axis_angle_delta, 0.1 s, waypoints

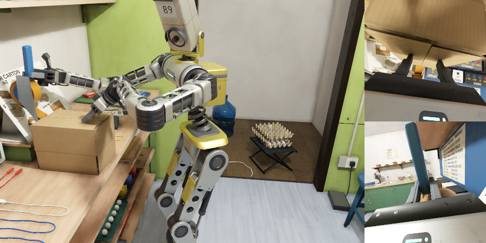R 671 -95 380, 47 84 26, 86 -51 7, 22. L 467 17 219, 64 -37 -67, 50 87 0, 60. Base. Camera 510 1222 675, -32 -87 -38, -94 34 1

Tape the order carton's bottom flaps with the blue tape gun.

right position: -0.4 0.4 1.2; rotation: 0.62 0.73 0.30 1.3; gripper: 0.0
left position: 0.0 0.1 -0.7; rotation: 0.52 0.85 0.13 1.0
base: 0.0 0.0 0.0
